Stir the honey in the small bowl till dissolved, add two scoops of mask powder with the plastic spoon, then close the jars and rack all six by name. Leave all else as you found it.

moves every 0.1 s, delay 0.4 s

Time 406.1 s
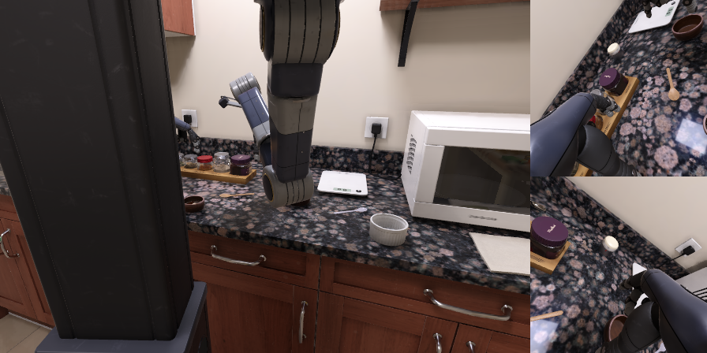C521 R502564474503600500552499586070t515490624i517604624m505546586r490541566l478539560e514558392 L429566489500600497419499441095t515509624i524399625m506398625r490460566l479461560e396549410

hold
Rm500500499
Rt500505502i500498501
R507503496500498500500t500513501i500489501
R517508493500495500500t500514501i500489501
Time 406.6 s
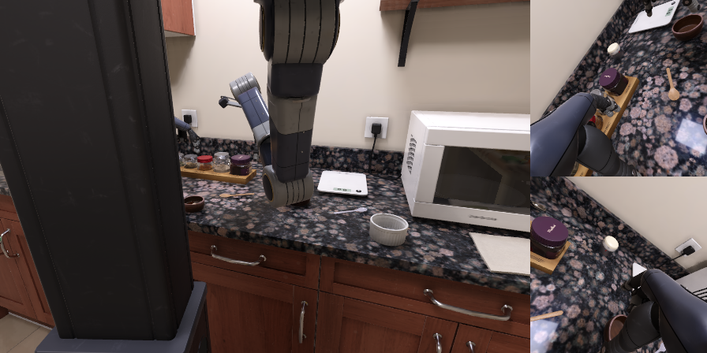C521 R502564474503600500552499586071t515488623i515605624m506543575r490541566l478539560e514558392 L429566489500600497419499441095t515509624i524399625m506398625r490460566l479461560e396549410

R529514488500491501500t500510499i500488497
R537519484500488501500t500508494i500487488
R543521482500486501500t500511487i501486483
R545521481500485500500t500510484i501489487
R546521481501485500500t501509488i501490494
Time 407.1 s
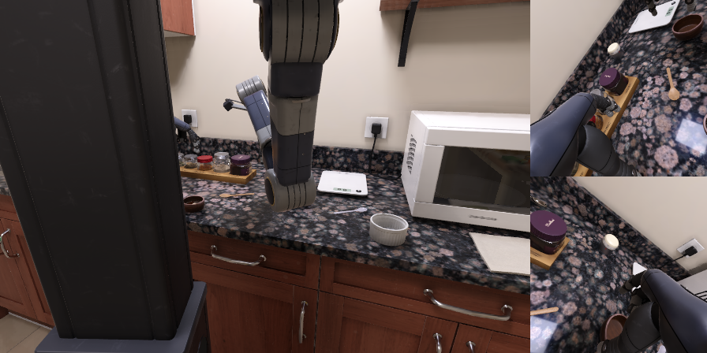C521 R509568471503600499545499589050t515503624i515592625m506544574r490541566l478539560e516560385 L429567489500600497419499441095t515509624i524399625m506398625r490460566l479461560e396549410

R545522482500486500500t501511494i501490499
R545521482500486500500t501510498i501488500
R545521482500485501500t501511499i501495500
R546520482500485501500i501496500
R546518484500485500500
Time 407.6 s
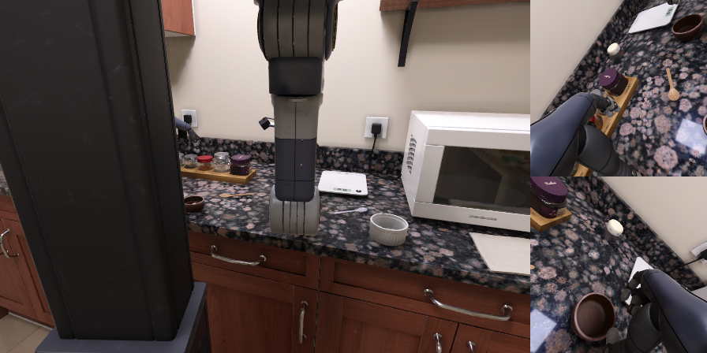C521 R533580462502600500520500598023t516519607i517571608m506544574r490541566l478539560e515562367 L430566489500600497419499441095t515509624i524399625m506398625r490460566l479461560e396549410

R543518483500486500500t500497499i501496498
R540518483500486500500t500495500i500499500
R533515485500488500500t500501500i500499500
R524510489500492500500t501507498i501494497m500500498r500500498l501501498
R513504493500495500500t500504500i499500500m499500500r500499500l501500500
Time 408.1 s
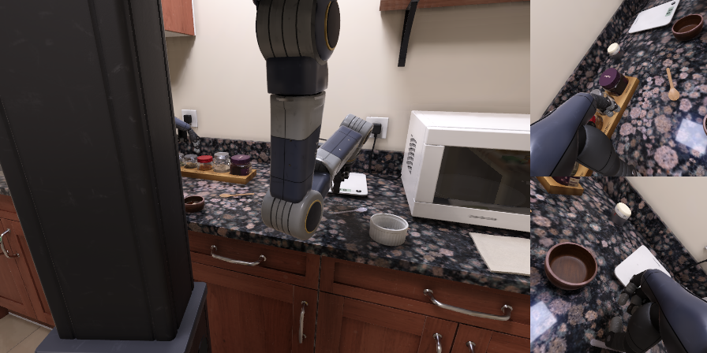C521 R558591453500600500493500600009t517529606i518563608m506543574r490541566l478539560e516562371 L430566489500600497419499441095t515509624i524399625m506398625r490460566l479461560e396549410

Rt500499501i499502501m500500501r500500501
R500499499500500499500t500499501r500500501l500500501
hold
R499500499t500501500
R498504500
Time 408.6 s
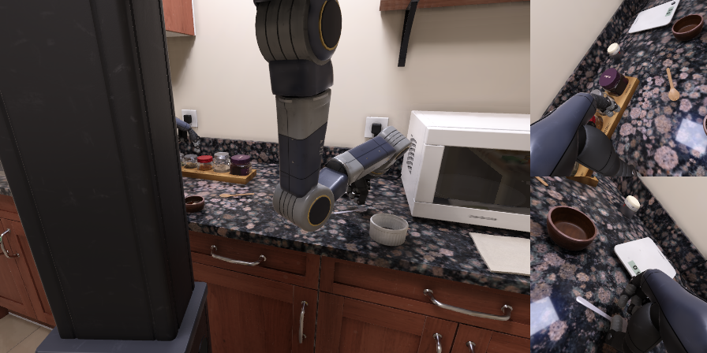C521 R569596448499600500479500598006t518531606i518561607m506543574r490540566l479539560e521562376 L430566489500600497419499441095t515509624i524399625m506398625r490460566l479461560e396549410

R497511501
R496514501
R496513500500501500500
R497510500
R498508500
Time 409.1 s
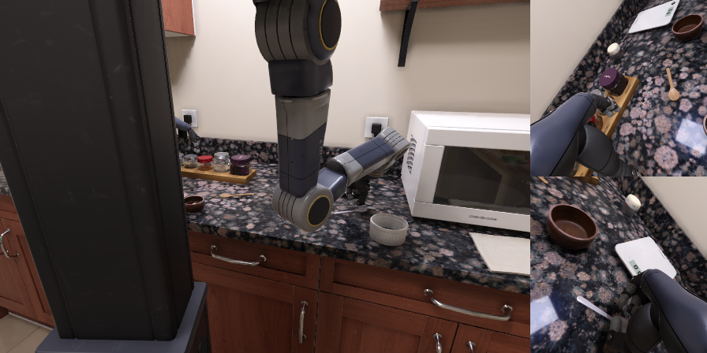C521 R569597448500600500479500598007t518531606i518563608m506543575r490540566l479539560e520562376 L430566489500600497419499441095t515509624i524399625m506398625r490460566l479461560e396549410

R499507500
R500507500
R500505500
hold
R500500499
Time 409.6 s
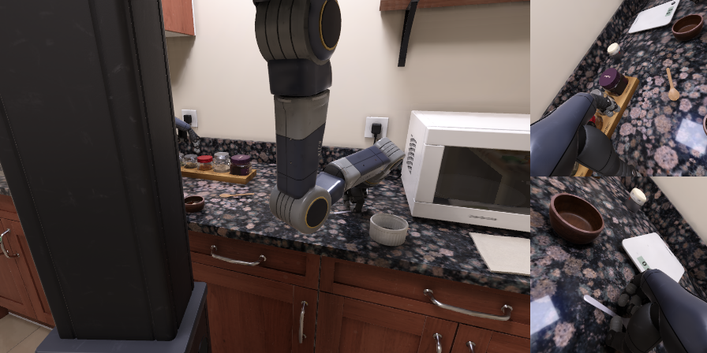C521 R567603449500600500480500598007t518531607i518563608m506543575r490540566l479539560e519562374 L430566489500600497419499441095t515509624i524399625m506398625r490460566l479461560e396549410

hold
Rt500502500i500499501
Rt500505500i501495501
R501499499
Ri501495500
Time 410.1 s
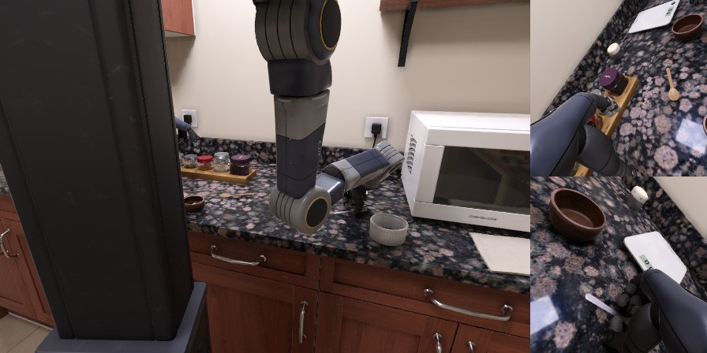C521 R567605449500600500480500598007t518531606i518562607m506543575r490540566l479539560e519562374 L430566489500600497419499441095t515509624i524399625m506398625r490460566l479461560e396549410

R500499498t500502500i500495500
Ri500495500
Rt500502500i500495500
Rt500500499i500499500
Rt500501498i500498498m500500499r500500499l500500499
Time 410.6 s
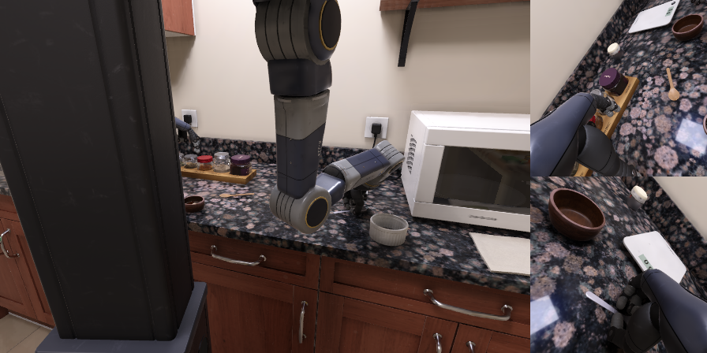C521 R568605449500600500480500598000t518536607i519556608m506543575r490540566l479539560e519562375 L430566489500600497419499441095t515509624i524399625m506398625r490460566l479461560e396549410

Ri501497498m500500497r500500497l500500497
Rt501503499i501496498
Rm500500497r500500497l501500497
Rt500503499m500500497r500500497
Rm500500497r500500497l500501498
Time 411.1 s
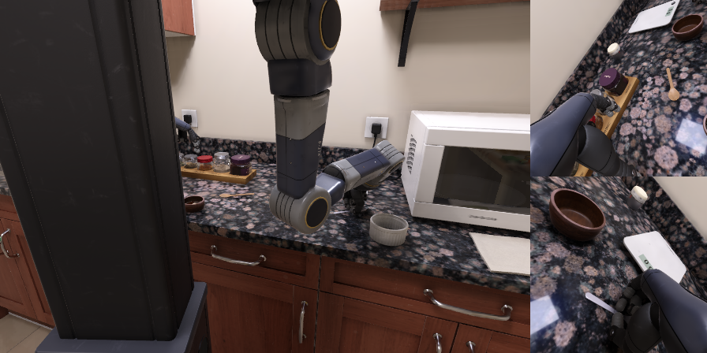C521 R568605449500600500480500598000t517536606i519553608m507543573r490540565l479539559e519562374 L430566489500600497419499441095t515509624i524399625m506398625r490460566l479461560e396549410

Rm500500497r500501498l500501498
hold
hold
R499496500m500501499r500501499
R499493500500502500500
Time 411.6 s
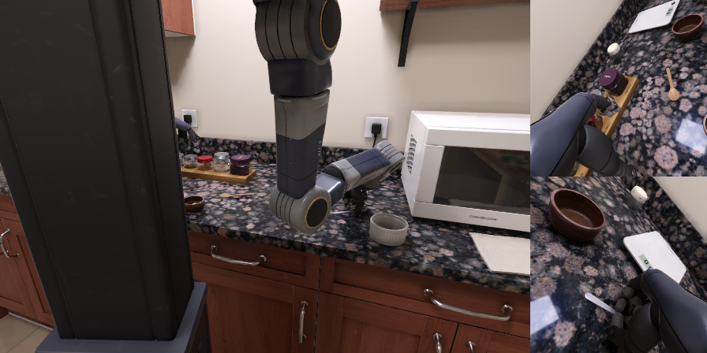C521 R568605449500600500480500598000t518536606i519553608m507544568r490540560l479540555e519562374 L430566489500600497419499441095t515509624i524399625m506398625r490460566l479461560e396549410

R499494501500507500500
R498497501500512500500
R498498501501516500500
R498499501501517500500
R498499502500517500500
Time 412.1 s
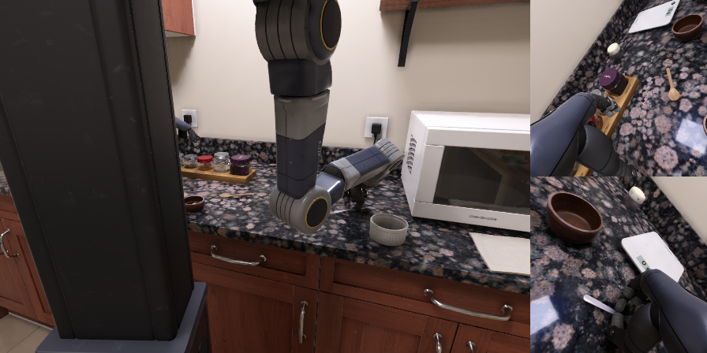C521 R567603450500600500485500599000t517536606i519553608m507545567r490542559l479540554e518562374 L430566489500600497419499441095t515509624i524399625m506398625r490460566l479461560e396549410

R498499503500517499500
R498500502500516499500
R498500502500515500500
R499503501500510500500
R500505500500505500500
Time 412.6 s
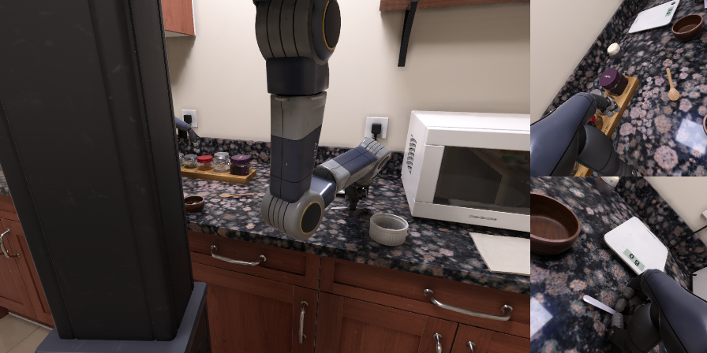C521 R567603451500600500516500599000t517536606i519553608m507545567r490542559l479540554e514562368 L430566489500600497419499441095t515509624i524399625m506398625r490460566l479461560e396549410

R500504499
hold
hold
Rt501503499i500498499
Rt500501500i500499500
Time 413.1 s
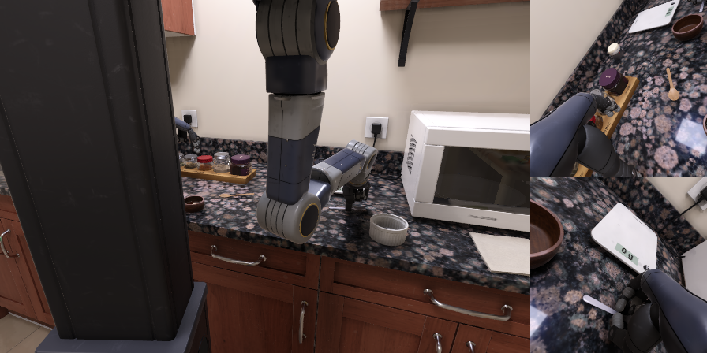C521 R566604452500600500532500595000t517536606i519553608m507545567r490542559l479540554e513562366 L430566489500600497419499441095t515509624i524399625m506398625r490460566l479461560e396549410

Rt500499500i500501500
Rt500497500i500502500
Rt500496500i500504500
Rt500491502i499512500m500499503r500500502l500500502
Rt500495501m500499505r500498503
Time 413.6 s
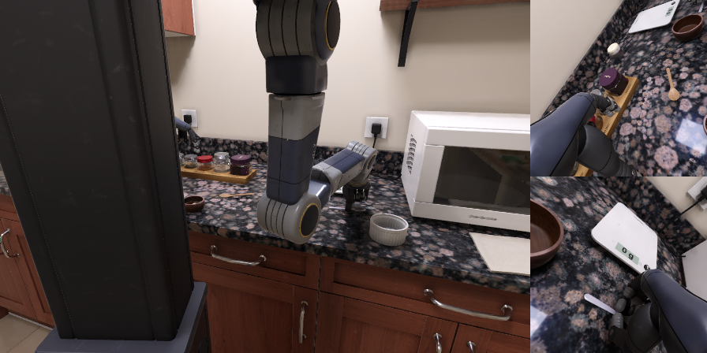C521 R566605452500600500532500595000t517535607i519553608m507545567r490542559l479540554e513562366 L430566489500600497419499441095t515509624i524399625m506398625r490460566l479461560e396549410

Rt500498499m500500505r500498504
Ri499502500m500500504l500500502
Rr500500502
R500498499r500500502l500500502
R500492499m500500501
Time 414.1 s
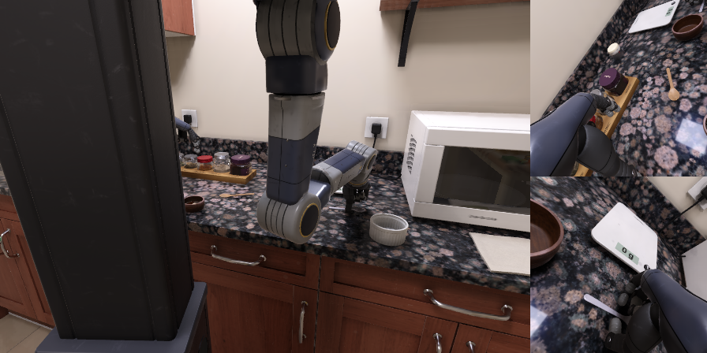C521 R566605452500600500532500595011t517528607i518565608m507544571r491540562l478540556e513562366 L430566489500600497419499441095t515509624i524399625m506398625r490460566l479461560e396549410

R499484499r500500502
R499477500l501499502
R499472499
R499471490l500499501
R499472478
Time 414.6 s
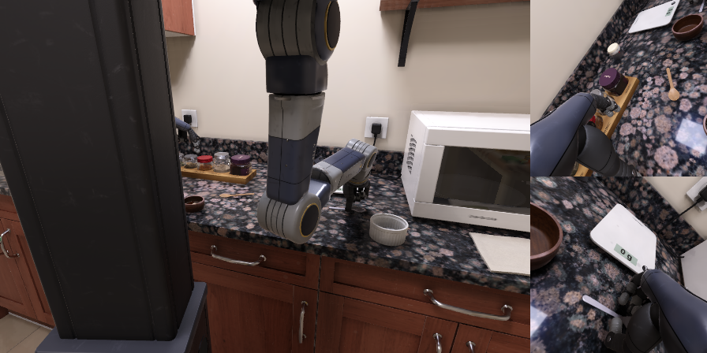C521 R566601452500600500532500595010t517529606i517565608m507544574r491540565l478540558e513562366 L430566489500600497419499441095t515509624i524399625m506398625r490460566l479461560e396549410

R498477464
R497482454
R497485451
R498487455
R499490465
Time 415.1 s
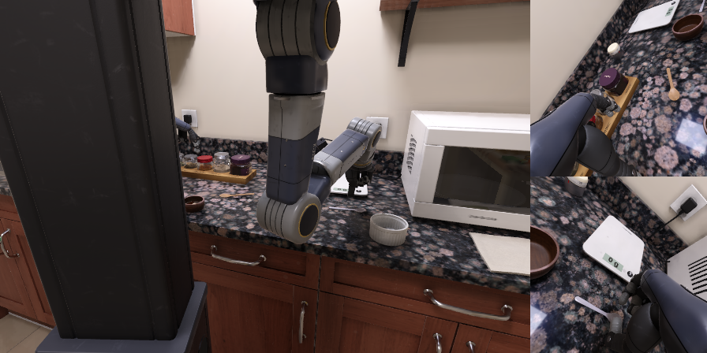C521 R566587444500600500532500595010t517529606i517565608m507544574r491540566l478539560e512562364 L430566489500600497419499441095t515509624i524399625m506398625r490460566l479461560e396549410

R500493475
R500496486
hold
hold
hold
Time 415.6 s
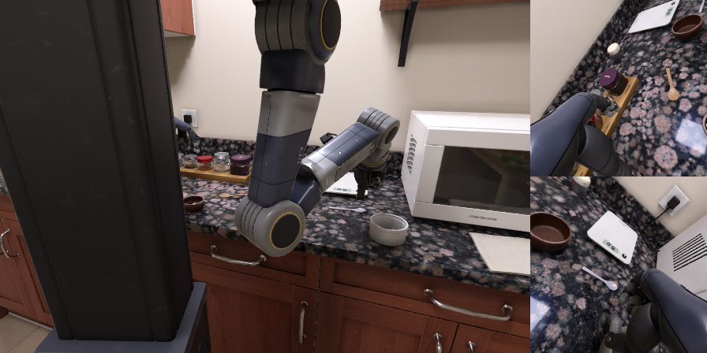C521 R565580423500600500532500595010t517529606i517565608m507544574r491540566l478539560e503560355 L429566489500600497419499441095t515509624i524399625m506398625r490460566l479461560e396549410

hold
hold
hold
hold
hold
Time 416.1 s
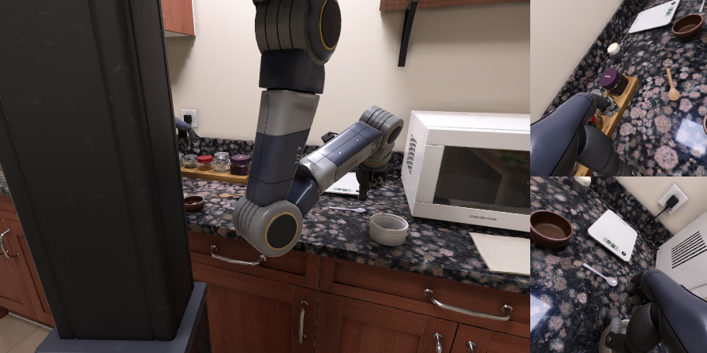C521 R565580422500600500532500595010t517529606i517565608m507544574r491540566l478539560e503560355 L430566489500600497419499441095t515509624i524399625m506398625r490460566l479461560e396549410

hold
hold
hold
hold
hold
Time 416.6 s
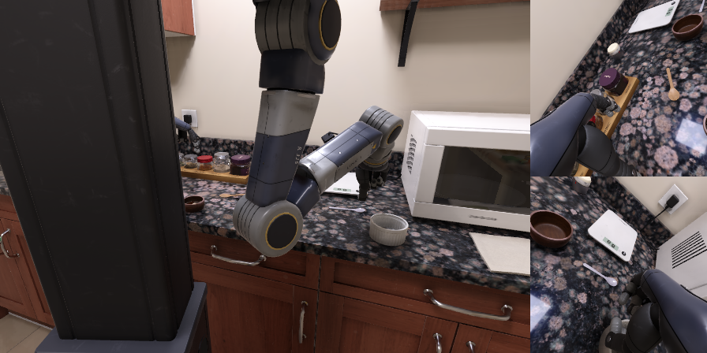C521 R565580422500600500532500595010t517529606i517565608m507544574r491540566l478539560e503560355 L430566489500600497419499441095t515509624i524399625m506398625r490460566l479461560e396549410

hold
hold
hold
hold
hold
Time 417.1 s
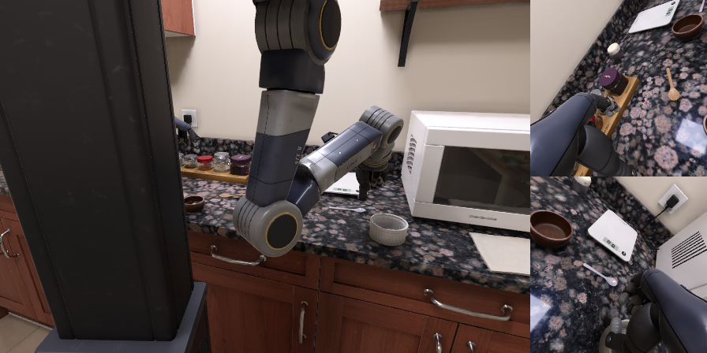C521 R565580422500600500532500595010t517529606i517565608m507544574r491540566l478539560e503560355 L430566489500600497419499441095t515509624i524399625m506398625r490460566l479461560e396549410

done
